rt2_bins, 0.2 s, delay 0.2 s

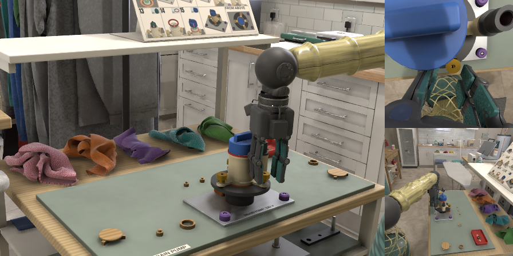R 539 -227 113, 0 0 -100, -54 -84 0, 37. Camera -42 660 533, 64 -71 -30, -73 -68 3

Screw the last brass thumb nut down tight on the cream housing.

0 128 122 128 128 128 208 183
